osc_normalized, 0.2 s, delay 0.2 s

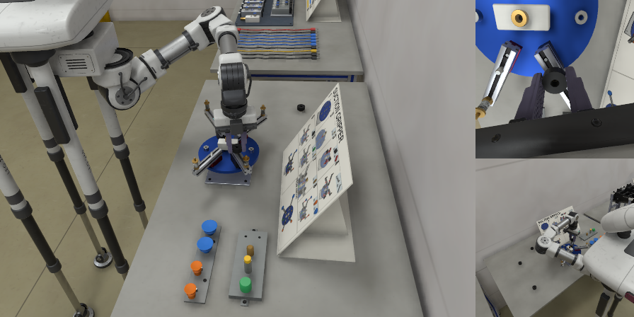R 604 -191 146, -1 2 -100, 99 13 0, 27. Base. Camera 661 -1060 820, -5 77 -63, 100 2 -5

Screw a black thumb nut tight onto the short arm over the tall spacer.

[0.007, -0.001, 0.000, 0.000, 0.000, -0.467, 0.61, 0.000, 0.000, 0.000]
